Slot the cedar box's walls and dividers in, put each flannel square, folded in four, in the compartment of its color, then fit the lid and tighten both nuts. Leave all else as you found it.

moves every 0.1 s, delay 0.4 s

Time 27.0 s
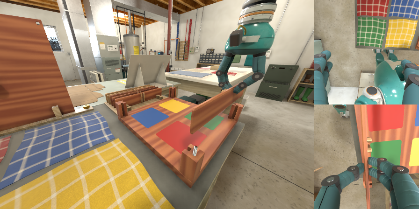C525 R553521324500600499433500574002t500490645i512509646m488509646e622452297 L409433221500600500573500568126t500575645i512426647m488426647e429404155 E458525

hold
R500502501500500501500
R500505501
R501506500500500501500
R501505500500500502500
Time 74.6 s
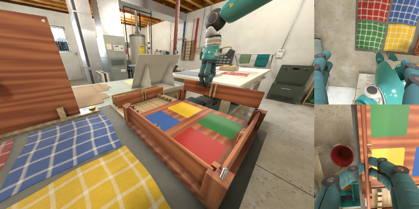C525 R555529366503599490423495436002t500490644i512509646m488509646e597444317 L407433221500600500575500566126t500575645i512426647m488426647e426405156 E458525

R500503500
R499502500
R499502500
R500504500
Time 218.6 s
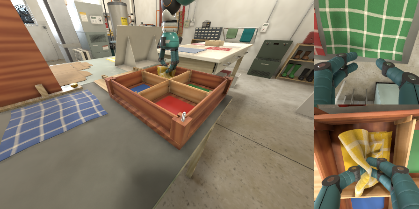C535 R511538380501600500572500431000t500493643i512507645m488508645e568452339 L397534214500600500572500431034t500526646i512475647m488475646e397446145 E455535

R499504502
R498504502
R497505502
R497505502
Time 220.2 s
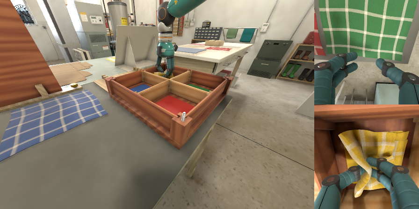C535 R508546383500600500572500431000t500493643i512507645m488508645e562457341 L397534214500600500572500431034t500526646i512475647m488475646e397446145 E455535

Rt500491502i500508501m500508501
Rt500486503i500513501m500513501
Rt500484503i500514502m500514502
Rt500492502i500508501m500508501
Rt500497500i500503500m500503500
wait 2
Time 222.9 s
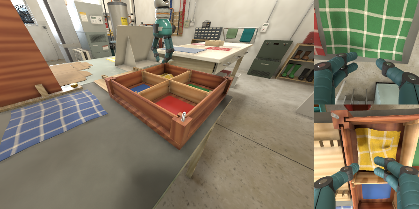C535 R505526385500600500574500433027t500477645i512521646m488521646e562450340 L397534213500600500572500431034t500526646i512475647m488475646e397446145 E455535

R503489493499498500500
R502493495500498500500
R501494497
R501497498
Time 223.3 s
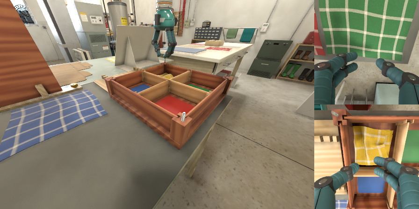C535 R506519382500600500576500435027t500477645i512521646m488522646e565446339 L397534213500600500572500431034t500526646i512475647m488475646e397446145 E455535

hold
hold
E501500
E515502
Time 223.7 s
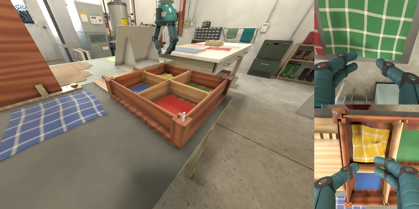C535 R506517380500600500577500437027t500477645i512521646m488522646e567445338 L397535213500600500572500431034t500526646i512475647m488475646e397446145 E455535

E541506
E575510
E606515
E630518
R500500500500499500500 E645521
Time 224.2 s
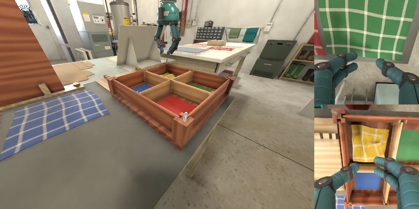C535 R509517380500600500577500436027t500477645i512521646m488521646e569445337 L396534215500600500571500430034t500526646i512475647m488475646e396446146 E459536

E647521
E639520
E619517
E590513
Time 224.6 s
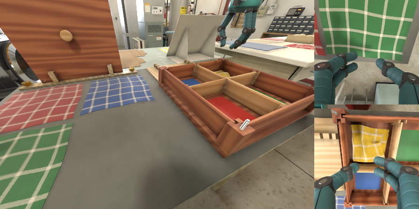C539 R567515361500600500546500411027t500477645i512521646m488522646e606442298 L400532253500600500538500408034t500526646i512475647m488475646e372444189 E488540

E554508
hold
hold
hold
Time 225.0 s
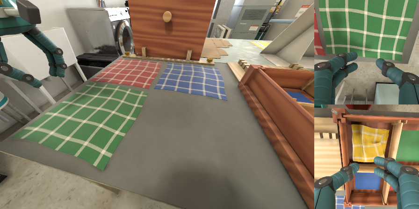C543 R635515304500600500486500401027t500477645i512521646m488521646e631443230 L436533313500600500477500403034t500526646i512475647m488475646e377444277 E520544

hold
hold
hold
R491499500500496500500t500496500i500504500m500504500 L500501500
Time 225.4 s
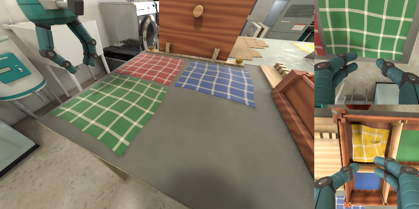C545 R641512273500600500468500405027t500477645i512521646m488521646e622440202 L447530320500600500459500409034t500526646i512475647m488475646e382441296 E525545

R482498500500491500500
R472498501500486500500m500503500 L500503501500501500500
R466498502500483500500 L500504501
R464498502500482500500 L500504501500501500500
R464498501500482500500 L499504501
R464499499499482500500 L499504501500501500500
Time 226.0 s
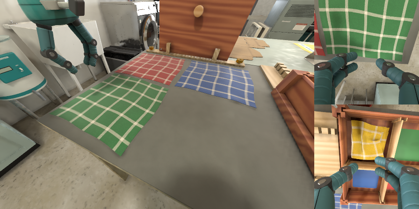C545 R636512273500600500476500403033t500474645i512524646m488525646e622439200 L447530320500600500459500409034t500526646i512475647m488475646e383442296 E525545

R464500499499482501500 L500504501
R464499500500481501500e498495505 L500504501500501500500
R464499500500481500500 L500504501
R463498500500482500500 L500503500500501500500
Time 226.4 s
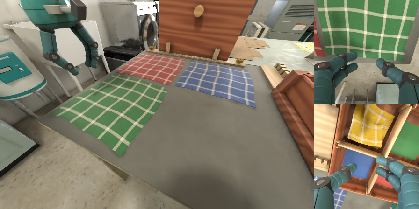C545 R620511273501600500504500400035t500474645i512525646m488525646e622438200 L447532320500600500457500409034t500526646i512475647m488475646e383442297 E525545

R464497501500482501500 L500503500
R464498501500482501500 L500504500
R465500501500482500500 L500504500
R465501502500482500500 L500504500
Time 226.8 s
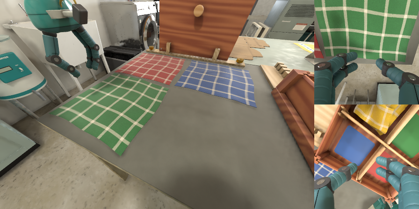C545 R604511273501600500532499405035t500474645i512525646m488525646e621436203 L447534321500600500456500410034t500526646i512475647m488475646e384443298 E525545

R464501504500481501500e493497521 L500504500500501500500
R466503506500481501500 L500504500
R467505507500482500500 L500505500
R468505507500482500500 L500504500
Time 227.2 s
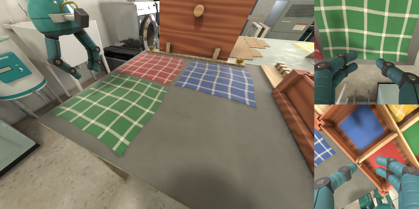C545 R588510274501600500557500418035t500474645i512525646m488525646e619436209 L447535321500600500456500410034t500526646i512475647m488475646e384444298 E525545

R468505506500482500500 L500504500
R467505506500482500500 L499503501501500500500
R466506507500482501500 L499503501
R467506507500482501500e484501526 L500504500
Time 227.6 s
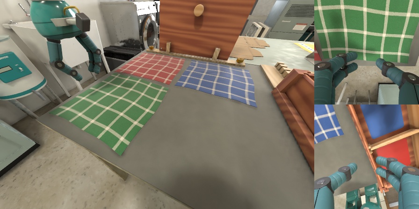C545 R573511276501600500578500437035t500474645i512525646m488525646e616435220 L447537321500600500455500411034t500526646i512475647m488475646e384444299 E525545

R467506507500481500500 L500504500
R467505507500481500500 L500504500
R466505507500482500500 L500505500
R467505507500482500500 L500504500
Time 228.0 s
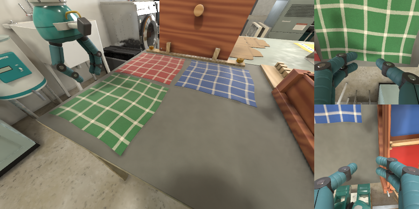C545 R558514279500600500592500461035t500474645i512525646m488525646e610437231 L447538321500600501455500411034t500526646i512475647m488475646e385445299 E525545

R468505507500482500500 L500503500
R467504506500482501500 L500503500500501500500
R467504505500482501500 L500504501
R468505506501482500500e476502520 L500504500
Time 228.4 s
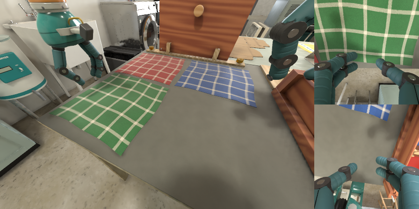C545 R543516282501600500599499488035t500474645i512525646m488525646e601439243 L447540321500600501455500411034t500526646i512475647m488475646e385446300 E525545

R468506507501482500500 L500504499
R468507508500481500500 L500504499
R469509509500481500500 L500504500
R471512509500482501500 L500503500
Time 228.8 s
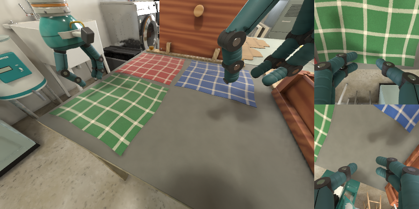C545 R529518285500600500599500516035t500474645i512525646m488525646e591441253 L447542321500600500454500411034t500526646i512475647m488475646e385446300 E525545

R472514510500482501500 L500503500
R473515510500482500500 L500504501
R474515509501482500500 L500504501
R474516509501482500500 L500504500
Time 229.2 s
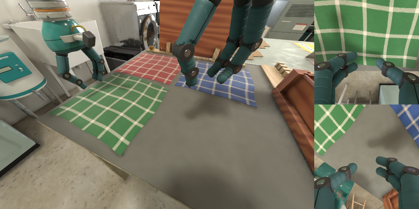C545 R515522289501600500590499544035t500474645i512525646m488525646e580445261 L447544321500600501454500411034t500526646i512475647m488475646e386447301 E525545

R475518509500482500500 L501504500
R477520509500482501500 L501505500
R479522508501482501500 L500505500500501500500
R482527507501486500500 L500504500
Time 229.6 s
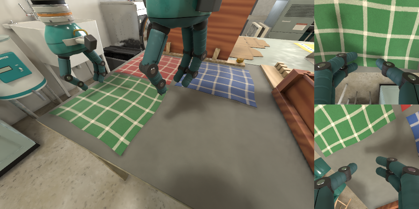C545 R503528293500600500574499567035t500474645i512525646m488525646e568451266 L447545321500600500454500411034t500526646i512475647m488475646e386448301 E525545

R486531506501491500500 L500503500
R491527504501494500500
R495519502501496500500 L500501500
R499510501
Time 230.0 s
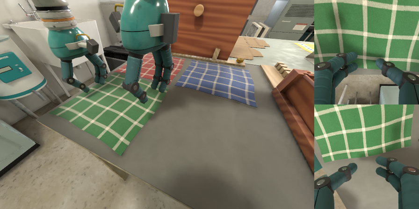C545 R493538297500600500554500584035t500474645i512525646m488525646e558459269 L447547321500600501453500412034t500526646i512475647m488475646e387449302 E525545

hold
R500500500
hold
hold
